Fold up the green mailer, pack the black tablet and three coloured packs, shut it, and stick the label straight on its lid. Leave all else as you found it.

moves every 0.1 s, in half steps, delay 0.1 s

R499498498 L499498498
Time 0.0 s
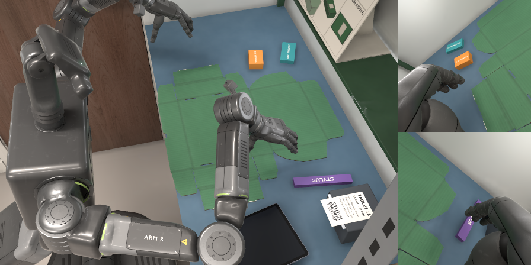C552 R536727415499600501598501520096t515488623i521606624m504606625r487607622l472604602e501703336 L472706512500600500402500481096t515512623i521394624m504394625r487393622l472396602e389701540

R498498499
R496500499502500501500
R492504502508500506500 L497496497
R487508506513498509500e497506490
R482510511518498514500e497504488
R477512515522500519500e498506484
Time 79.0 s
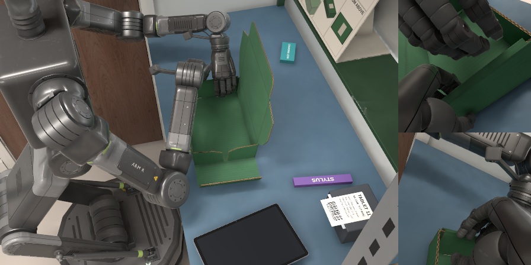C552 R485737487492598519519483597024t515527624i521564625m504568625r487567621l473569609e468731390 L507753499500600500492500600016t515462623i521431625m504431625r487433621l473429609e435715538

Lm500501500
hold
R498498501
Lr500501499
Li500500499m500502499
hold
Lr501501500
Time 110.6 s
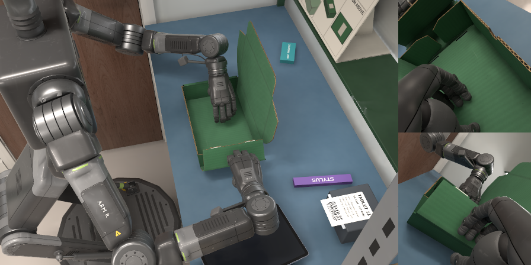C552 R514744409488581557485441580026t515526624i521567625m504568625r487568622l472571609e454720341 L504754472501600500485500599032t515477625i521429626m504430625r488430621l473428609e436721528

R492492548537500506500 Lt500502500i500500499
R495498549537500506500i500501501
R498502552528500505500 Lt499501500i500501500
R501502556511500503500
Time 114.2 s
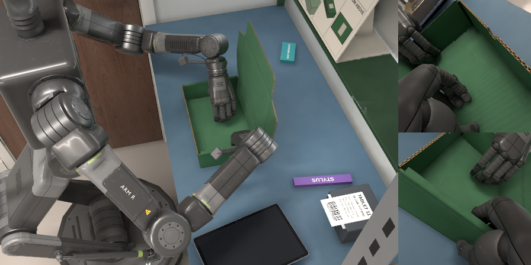C552 R520755425499600498481501598006t515546621i520567624m504568624r487567621l473567609e472716353 L504755472500600501485499599029t515476624i521432625m504431625r488430621l473428609e436721528

hold
L497506503t501498500i500499501m499502500r500503500l500503500
L497466503t501497500i500501500m500501500
L497422503498498501500t501491498i500504499m500502499
L499388498494492500500t501485497i500509498m500504499
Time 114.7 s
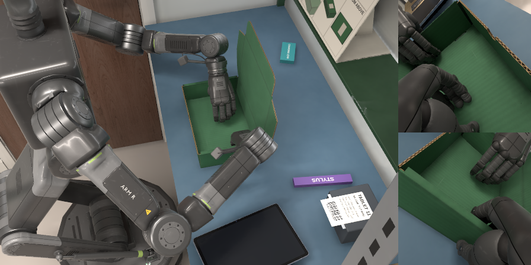C552 R520755426499600498481501598005t515546621i521567624m504567624r487567621l473567609e472716353 L504753472499600501485499599027t516475624i521432626m504432625r488432621l473430609e436721529

Rm501492497r501494498l500499500 L494390487492486502500t501487496
L487418452490482503500t499504502i500498501m500499501
L480452418488482503500t499511503i500494501m500498501e513494488
Rt504524487i499484495 L478480396488480503500i500495501e510502476
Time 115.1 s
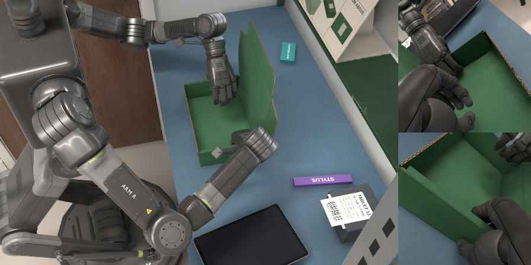C552 R520755426499600499481501598005t515547621i521567624m504567624r488566621l473566609e472716353 L503733469499600496476504597010t516463622i521439624m504435624r488433621l473431609e440717529

L477494394488480503500
L474500391488482501500
L475502395488482501500
L477516403488482501500
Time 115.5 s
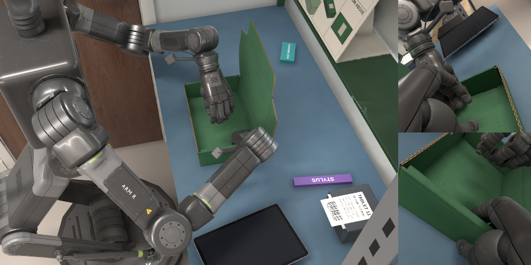C552 R520755426499600499481501598005t515547621i521567624m504567624r488566621l473566609e472716353 L499731446498599488464511593024t515473624i521434625m504434625r488433621l473431609e441719522

L481528414488482501500
Rt504523488 L488522447
L493508481
hold
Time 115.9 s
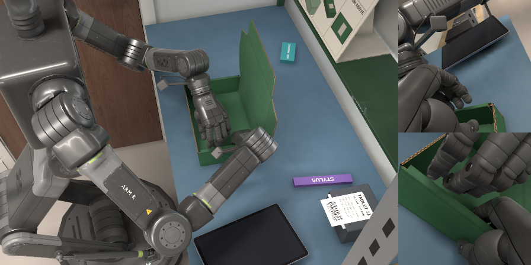C552 R520755426499600499481501598004t516547621i521567624m504567624r488566621l473566609e472716353 L496735429499598481453516587024t515473624i521434625m504434625r488433621l473431609e439724512

hold
hold
hold
hold
L497498503
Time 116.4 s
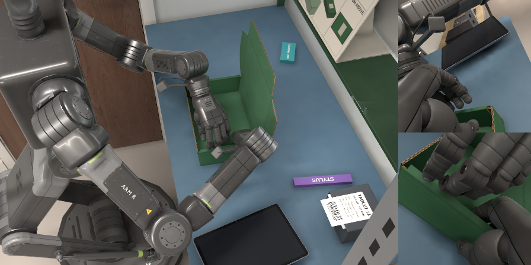C552 R520755426499600499481501598004t516547621i521567624m504567624r488566621l473566609e472716353 L496735429499598481453517587024t515473624i521434625m504434625r488433621l473431609e439725512

Rt503522488i500483494m500491497l500499500 L495498504
hold
hold
hold
Rt502519490i499485495m500493497 L498504507500502500500
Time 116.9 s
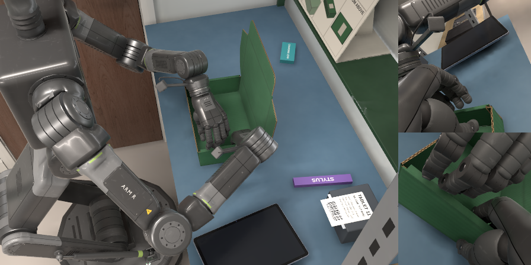C552 R520755426499600499481501598004t516547621i522567624m504566624r488566621l473566609e472716353 L495735429499598481453517587024t515473624i521434625m504434625r488433621l473431609e439725513

Rt501513494i499489497m500494498r500495499 L497512513498504499500
Rt501509496i499491497m500495498r500496499 L496520516498504499500
Rt501507498i499492498m500496499l500501500 L495522512500502500500
Rt500506498i500493498m500497499 L496524509
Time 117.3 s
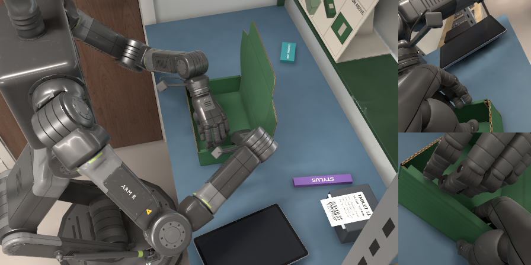C552 R520755426499600499481501598005t516546622i521567624m504567624r487565621l473565609e472716353 L495737431499598480455518588024t515473624i521434625m504434625r488433621l473431609e437726514

Rt500506498m500498499r500497499 L494528510
Rt500505498i500494499 L495534514
Rt500503499i500496500m500498500r500498499 L495540514i500504500
Rt500501500i500499500m500499500r500499500 L497538511i499508500
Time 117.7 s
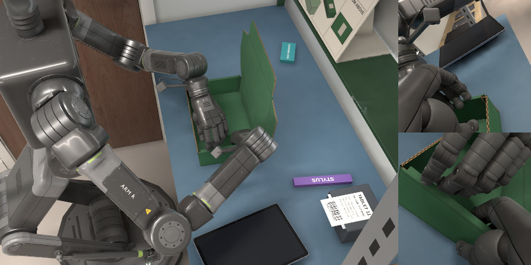C552 R520755426499600499481501598006t515545623i522567624m504567624r487565621l473566609e472716353 L495739432500598478456520588026t515473624i521429626m504434625r488433621l473431609e435727515

Rt500499500i500501500m500501500r500501500 Li499510499m500498501
Rt500499500i500502500m500502500r500502500l500502500 Li499512499m500498501
Rt500498500i500502500m500503500r500503500l500503500 Li499513498
Ri500502500l500502500 Li499514498
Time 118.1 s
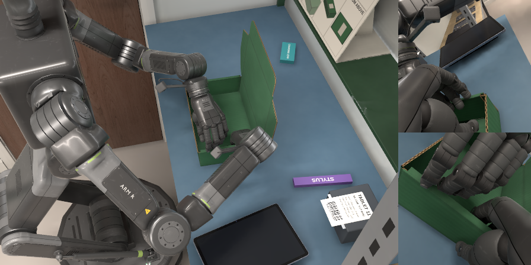C552 R520755426499600499481501598009t515544623i522568625m504568625r487566621l473567609e472716353 L495740432501597476456522587027t515473624i522427626m504435625r488433621l473431609e434727516

Ri500501499l500499500 Li499516498
Li498517498m500497502
Li498518497m500496502
Li498519497
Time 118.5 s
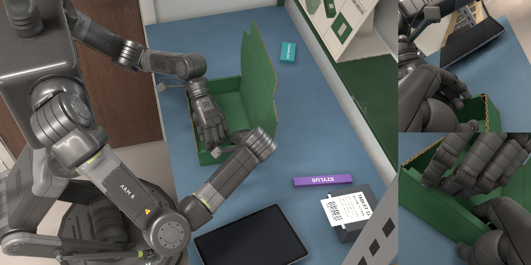C552 R520755426499600499481501598013t515542623i522570624m504570625r487569621l473568609e472716353 L495739432501597476456522587026t515473624i522427626m504436625r488433621l473431609e434727516

Li499520496m500495501
Ri500499500 Li499521495m500494501
Li499521495
Li498522494m500493502
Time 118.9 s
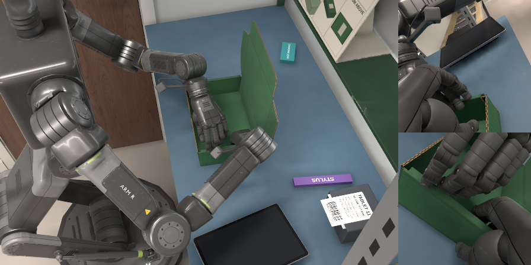C552 R520755426499600499481501598013t515542623i522571624m504570625r487569621l473567609e472716353 L495739432501597476456522587026t515473624i522428627m504436625r488433621l473431609e434727516

R501498502 Li498522494
Li498523493m500492502
Ri500498500 Li499524493
Li499525493m500491503
R503500503 Li499525492m500490503
Li499526492
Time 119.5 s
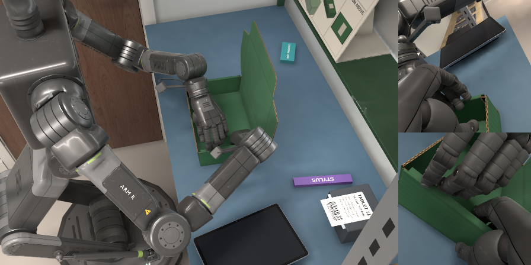C552 R520755426499600499481501598012t515542623i522570625m504570625r487569621l473567609e472716353 L495739432501597476456522587025t515473624i521429626m504436624r488433621l473431609e434727516

R503500503m500499500r500499500 Li499527492m500489504
Rm500497500r500498500 Li498527491
Rm500497500r500496500 Li498528491m499488504
Rr500497500 Li498529490
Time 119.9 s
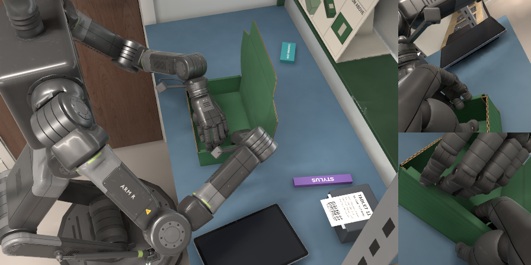C552 R520755426499600499481501598012t515542623i522569625m504569625r487568621l473567609e472716353 L495739432501597476456522587025t515473624i522430626m504436624r488433621l473431609e434727516

Ri499500500m500498500
Ri500501500m500498500r500498500 Li498530489m500487504
Rt500492501i500504501m500502500r501502500l500503500 L497530511i498531489
Rt500486501m500503500r501503500 L498524509i498531488m500486504
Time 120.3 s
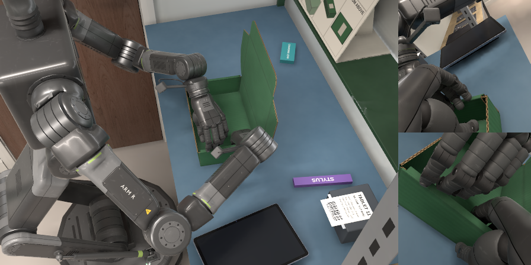C552 R520755426499600499481501598011t515542623i521569624m504567625r487566621l473567609e472716353 L495739432501597476456522587025t515473624i521430626m504436624r488433621l473431609e434727516

Rt500486501i500502501m500504500r501504500 L500516506i499532488
Ri500499500 L504508507m500484505
Rt500495500i500497500r500501500l499501500 L508500506i504531488m501482506
L505494505m500479507
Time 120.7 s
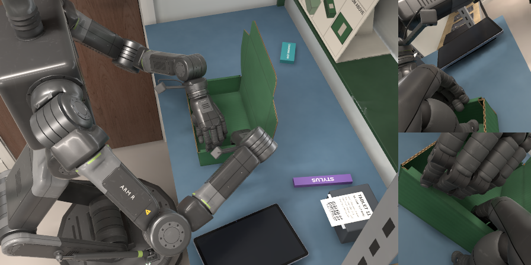C552 R520755426499600499481501598029t515528624i521572626m504572625r488570622l473570609e472716353 L494739431499598478456520588022t515473624i516432626m504439623r488433621l473431609e435727515

Ri500497500r499499500 L502486501m500477507
Rm500499500 L499480498m500474508
Ri499497499m500498500r500499500 L499478496i503526488m500472508
Ri499497499m500497500r500499500 L498478499m500470508
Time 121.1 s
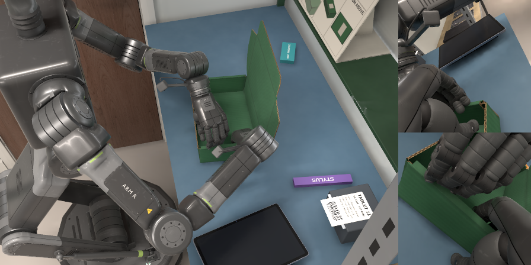C552 R520755427499600499481501598030t514526624i521571626m504571625r487570622l472571609e472716353 L495737431499598480455517588019t515473624i517435625m504442622r488433621l473431609e437725514

L498482501m500469508
Ri500497500 Li504525488m500467507
Lm501466507
Rt500499500i500499500 Li501490505m500507499
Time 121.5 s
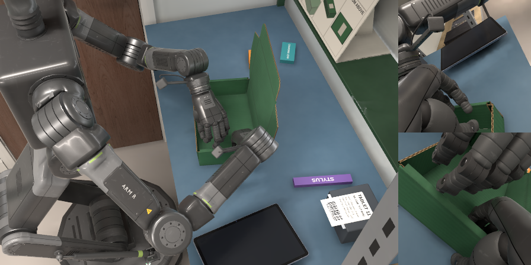C552 R520755426499600499481501598029t515525624i521569625m504569625r487569622l472571609e472716353 L495734431499598480455517588021t515473624i520456616m504417630r488433621l473431609e439724514

Rt501505500i500499500m500499500r500495500l500495500 Li502480510m500516498
Rt501510498i500496499m500498499 Li500482508m499517497
Rt501513497i500495499m500497499 Li499486505m500512496
R497498503t501508498i500496499
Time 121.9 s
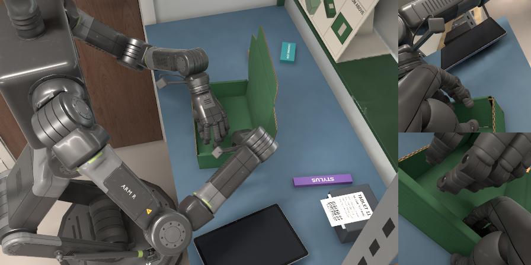C552 R520755426499600499481501598026t515526624i521568625m504568625r487565622l472567609e472716353 L495734431499598480455517588024t515473624i522442623m504426628r488433621l473431609e439724514

R495496504t500502500r500499500l500498500
Rt500498501i500499500m500500501r500498500
Rt500498501 Lm500501500
Rl500499500
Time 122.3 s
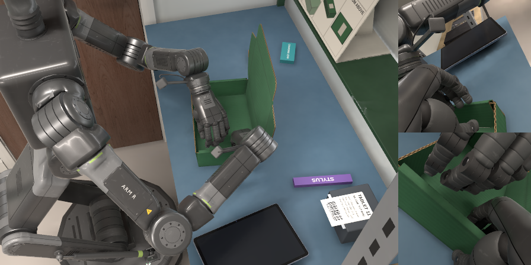C552 R520755427499600499481501598021t515530624i521567625m504566624r487563622l472565609e472716353 L495734431499598480455517588024t515473624i521434626m504433625r488433621l473431609e439724514

Rm500499500r500499500l500498500
R498498499500504500500t500504499i500495499m500498499 L498498499500504500500
R492498494500516500500t501516495i500489497m500495498r500499500 L494498493500512500500
R489498491500524500500t503528489i499484495m501492497 L492498492500518500500
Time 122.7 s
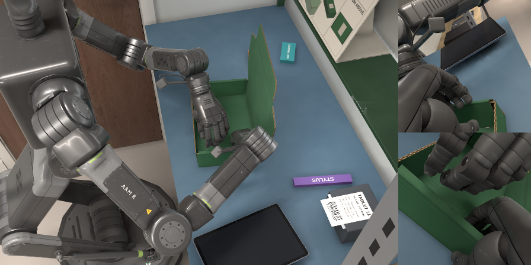C552 R520755426499600499482501598022t515529624i521567625m504565625r487562622l472563609e472716353 L495734431498598480456517588024t515473624i521434626m504434625r488433621l473431609e439724514

R490498494500518500500t504530486i499483494m501492497 L492498494
Rt503522490i499484494m500492498r500499500
Rt503519492i499484494r500498500l500499500 L498498501499502498500
Rt503520491i499483494m500491497r500496500l500498500
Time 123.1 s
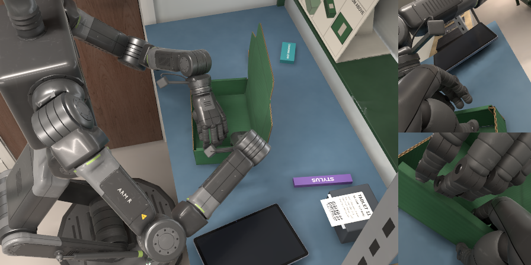C552 R518755425499600499493501600004t515542620i521560624m504561623r487562622l473563609e468717350 L494734429497598481463517591024t515473624i521434626m504434625r488433621l473431609e440723513

Rt504522490i499482494m501490497r500496500l500497500
R498496501t504523489i500482493m501490496r501494498l500497500
hold
Rt504525488i500482492m500490495r501494498l500498500 L499498502
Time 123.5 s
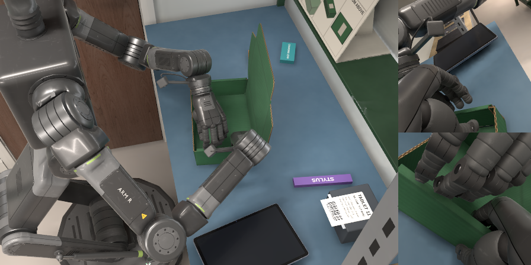C552 R518755425499600499493501600003t514540621i520559624m504559624r487559622l473560609e468717350 L494734429497598480464517592024t515473624i521434626m504434625r488433621l473431609e440723513

hold
hold
Rt502517493i499489496m501494498r500497499 L491508507501502502500
Rt501504498i500497499m500499499r500499500 L487518512501504502500
Rt500499500i500501500m500501500r500501500l500501500 L489524513
